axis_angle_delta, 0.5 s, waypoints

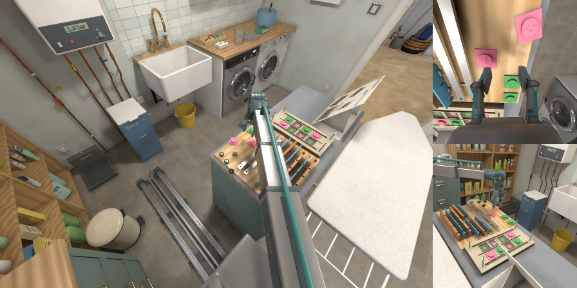R 575 553 926, 0 0 -100, -8 100 0, 50. Base. Camera 6 225 1613, 42 45 -79, 73 -68 0

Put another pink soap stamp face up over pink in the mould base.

position: -7.0 4.6 -2.3; rotation: 0.07 0.11 0.99 3.6
